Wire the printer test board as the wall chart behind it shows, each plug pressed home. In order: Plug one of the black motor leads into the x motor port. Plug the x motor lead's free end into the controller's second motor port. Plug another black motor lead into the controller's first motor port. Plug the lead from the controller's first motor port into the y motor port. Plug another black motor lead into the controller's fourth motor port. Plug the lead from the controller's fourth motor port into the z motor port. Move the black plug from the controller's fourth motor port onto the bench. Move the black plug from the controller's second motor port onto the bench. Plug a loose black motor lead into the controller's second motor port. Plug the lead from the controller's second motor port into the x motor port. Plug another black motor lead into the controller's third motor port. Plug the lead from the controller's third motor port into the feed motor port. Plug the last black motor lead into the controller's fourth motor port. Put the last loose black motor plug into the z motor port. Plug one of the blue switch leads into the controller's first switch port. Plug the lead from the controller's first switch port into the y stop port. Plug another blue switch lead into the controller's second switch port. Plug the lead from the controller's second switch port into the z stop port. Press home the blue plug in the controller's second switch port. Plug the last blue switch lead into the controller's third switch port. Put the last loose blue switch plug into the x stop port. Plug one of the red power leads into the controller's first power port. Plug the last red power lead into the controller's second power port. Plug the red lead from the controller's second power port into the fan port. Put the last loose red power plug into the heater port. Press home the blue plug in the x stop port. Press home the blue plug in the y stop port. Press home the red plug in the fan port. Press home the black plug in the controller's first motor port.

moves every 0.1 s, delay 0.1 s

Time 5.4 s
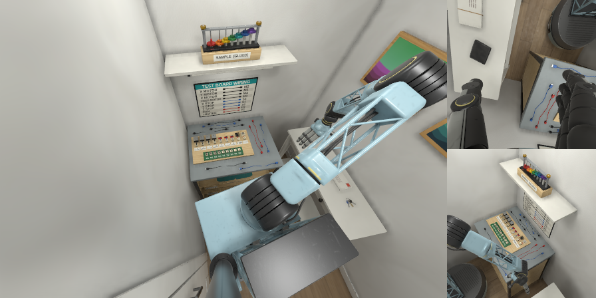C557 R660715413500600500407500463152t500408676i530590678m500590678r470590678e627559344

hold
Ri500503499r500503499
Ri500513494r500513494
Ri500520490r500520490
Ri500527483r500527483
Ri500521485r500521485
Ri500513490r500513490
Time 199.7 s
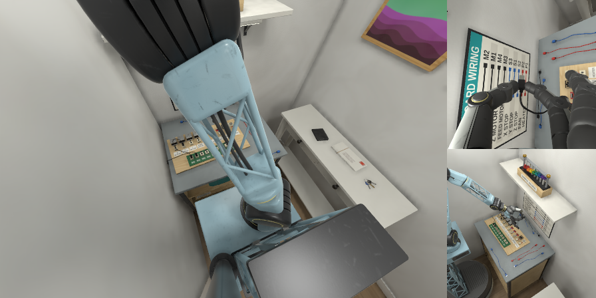C557 R503631442518557580524576440009t500483676i530594676m500515678r470595676e489510303

R509499500506505496500
R508499500505504497500
R505499499503503498500
R505499499502502498500
hold
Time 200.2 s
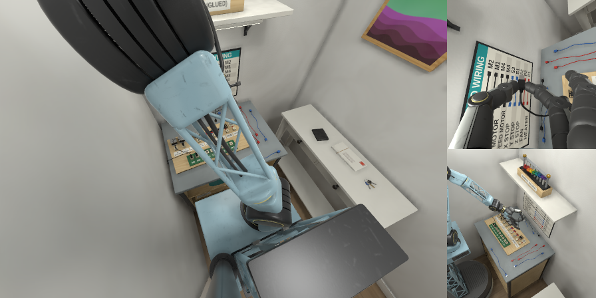C557 R507630441526549583524580445009t500483676i530594676m500515678r470595676e482513303

R500500499501501499500
R501500500
hold
hold
hold
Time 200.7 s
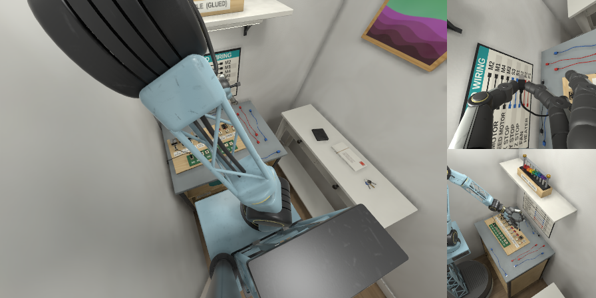C557 R507630441527548583525580446009t500483676i530594676m500515678r470595676e480514303

hold
hold
R500500500
hold
hold
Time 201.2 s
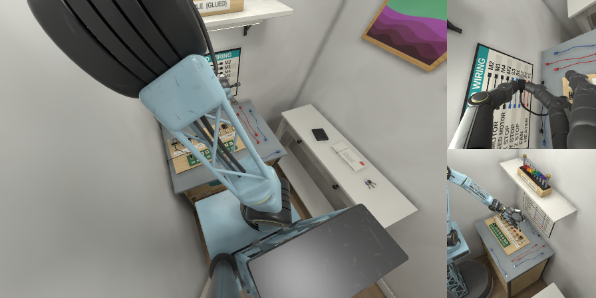C557 R507630441527548583525580446009t500483676i530594676m500515678r470595676e480514303

hold
hold
hold
hold
hold
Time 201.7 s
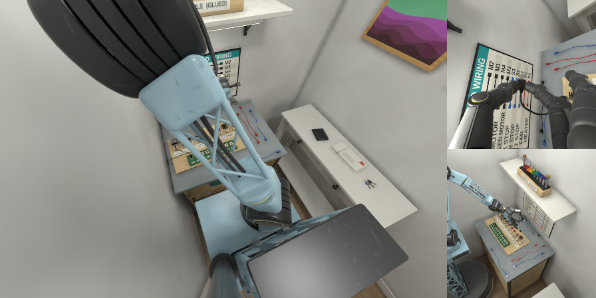C557 R507630441527548583525580446009t500483676i530594676m500515678r470595676e479514303

hold
hold
hold
hold
hold
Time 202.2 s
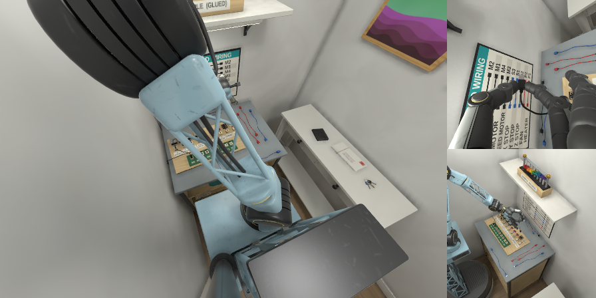C557 R507630441527548583525580446009t500483676i530594676m500515678r470595676e480514303

hold
hold
hold
hold
hold
hold
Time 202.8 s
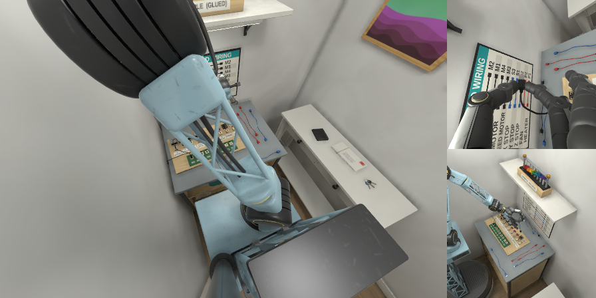C557 R507630441527548583525580446009t500483676i530594676m500515678r470595676e480514303

hold
hold
hold
hold
hold
hold
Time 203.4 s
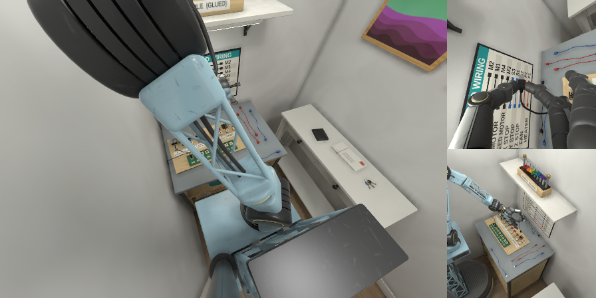C557 R507630441527548583525580446009t500483676i530594676m500515678r470595676e480514303

hold
hold
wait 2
Re509495503
Re517492506
Re520491508
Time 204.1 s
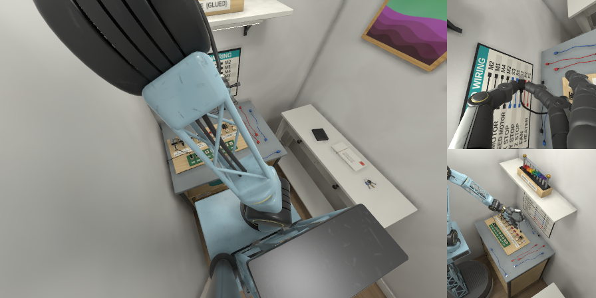C557 R507630441527548583525580446009t500483676i530594676m500515678r470595676e481514303

Re520492507
Re520492507
Re519493507
Re518493507
Re518494507
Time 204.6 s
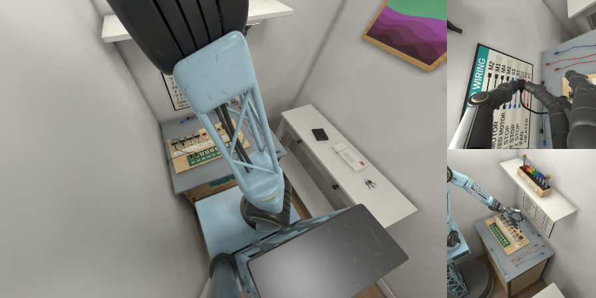C557 R507630441527548583525580446009t500483676i530594676m500515678r470595676e490510307

Re518495507
Re517495506
R500500500499500501500e516495506
Re515496506
hold
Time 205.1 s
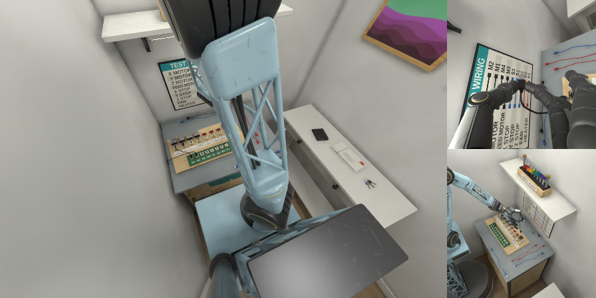C557 R507630441527549583524580445009t500483676i530594676m500515678r470595676e499507311

Re507499503
hold
hold
hold
hold
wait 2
